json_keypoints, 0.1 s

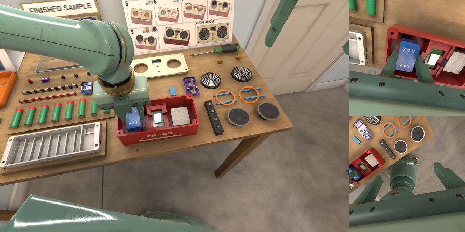R 453 -158 288, 0 0 -100, 0 -100 0, 110. L 394 163 67, 0 0 -100, 34 -94 0, 37. Base. Camera 183 12 447, 52 9 -85, 17 -99 0
{"right": {"points": [452.8, -158.4, 408.4, 452.7, -93.4, 288.4, 452.7, -223.4, 288.4]}, "left": {"points": [394.5, 163.5, 187.1, 404.0, 136.3, 67.1, 384.5, 190.0, 67.1]}, "base": [0.0, 0.0, 0.000]}

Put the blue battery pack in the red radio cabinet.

{"right": {"points": [452.6, -158.4, 408.2, 452.4, -93.5, 288.2, 452.5, -223.5, 288.3]}, "left": {"points": [393.8, 163.5, 167.6, 397.2, 153.5, 47.6, 390.3, 172.5, 47.6]}}
